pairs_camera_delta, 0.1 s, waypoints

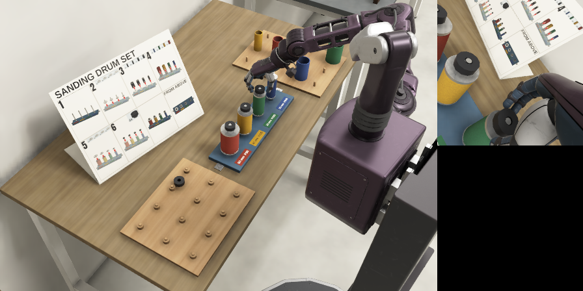R 129 -176 1483, 1 67 74, -98 -13 13, 38, tips 12 14 104, 20 64 105, 5 65 105, -8 34 56, -18 33 49. Base. Camera 1107, 0 -67 -74

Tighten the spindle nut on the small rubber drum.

position x=+0 y=-1 z=+0 rotation rx=-0.1 ry=-18.9 rz=-20.8 grip=+1 thumb thumb_x=+0 thumb_y=+0 thumb_z=+0 index index_x=+0 index_y=+0 index_z=+0 middle middle_x=+0 middle_y=+1 middle_z=+0 ring ring_x=+0 ring_y=+0 ring_z=+0 little little_x=+1 little_y=+0 little_z=+1 | base forward=+1 left=+0 turn_left=+0.0
